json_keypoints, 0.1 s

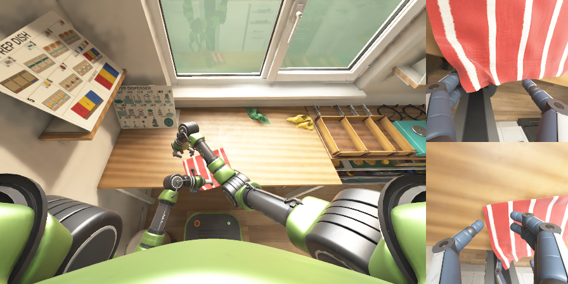R 488 166 871, 2 -7 -100, 28 -96 7, 45, tips 0 -32 145, 12 31 147, -12 30 147. L 313 56 811, 6 -24 -97, 25 -94 25, 89, tips 0 54 146, 12 -52 147, -12 -53 147. Base. Head 0 58. Camera 101 1 1640, 53 0 -85, 0 -100 0
{"right": {"points": [486.3, 174.4, 991.1, 478.9, 197.1, 869.0, 497.5, 134.8, 873.7], "thumb": [0.0, -31.5, 145.0], "index": [11.5, 31.1, 146.7], "middle": [-11.5, 30.5, 147.1]}, "left": {"points": [304.8, 84.4, 927.3, 326.0, 4.9, 824.4, 299.2, 107.0, 797.6], "thumb": [0.0, 53.7, 145.5], "index": [11.5, -52.2, 147.0], "middle": [-11.5, -52.5, 147.0]}, "base": [0.0, 0.0, 0.000], "head": [-0.001, 1.013]}

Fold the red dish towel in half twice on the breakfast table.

{"right": {"points": [486.3, 174.5, 991.1, 478.9, 196.9, 869.1, 497.3, 135.1, 873.8], "thumb": [0.0, -31.6, 144.9], "index": [11.5, 30.6, 147.2], "middle": [-11.5, 30.4, 147.1]}, "left": {"points": [305.1, 85.0, 927.3, 325.5, 7.1, 823.7, 299.1, 107.0, 798.0], "thumb": [0.0, 50.4, 145.5], "index": [11.5, -49.5, 146.3], "middle": [-11.5, -50.0, 146.9]}, "base": [-0.1, 0.1, 0.000]}
